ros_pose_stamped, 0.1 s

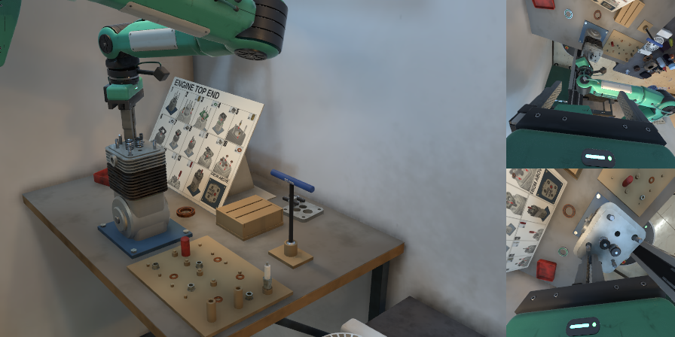R 419 -56 223, 0 0 -100, -86 -52 0, 6. L 603 -60 559, -55 -7 -83, -1 -100 9, 110. Base. Camera -348 -987 610, 74 56 -38, 60 -80 -1
right_pose: {position: {x: 0.4185, y: -0.0556, z: 0.2225}, orientation: {x: -0.871, y: 0.491, z: -0.001, w: 0.000}}
right_gripper: {position: 0.0059}
left_pose: {position: {x: 0.6033, y: -0.0598, z: 0.5586}, orientation: {x: 0.957, y: -0.018, z: -0.287, w: 0.041}}
left_gripper: {position: 0.1100}
base: {forward: 0.0000, left: 0.0000, turn_left: 0.000}

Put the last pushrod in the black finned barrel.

right_pose: {position: {x: 0.4179, y: -0.0571, z: 0.2227}, orientation: {x: -0.871, y: 0.491, z: 0.000, w: 0.000}}
right_gripper: {position: 0.0159}
left_pose: {position: {x: 0.6034, y: -0.0600, z: 0.5585}, orientation: {x: 0.957, y: -0.018, z: -0.287, w: 0.041}}
